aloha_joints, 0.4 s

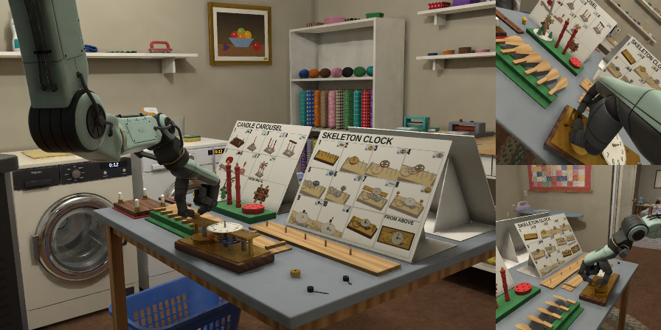R joints -16 3 84 -22 -57 40, 571 92 77, 0 0 -100, 96 -29 0, 6, tips 20 38 128, 24 72 130, 8 54 76, -14 51 67. Torso joints 841. Base. Camera -456 -642 415, 86 49 -16, 49 -87 -3
[-0.276, 0.058, 1.460, -0.389, -1.002, 0.693, 0.05, 0.020, 0.038, 0.128, 0.024, 0.072, 0.130, 0.008, 0.054, 0.076, -0.014, 0.051, 0.067, 0.841, 0.000, 0.000, 0.000]

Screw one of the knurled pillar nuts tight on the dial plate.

[-0.389, 0.161, 1.322, -0.610, -1.266, 1.272, 0.00, 0.023, 0.044, 0.126, 0.025, 0.065, 0.127, 0.008, 0.053, 0.076, -0.014, 0.051, 0.067, 0.841, 0.000, 0.000, 0.000]
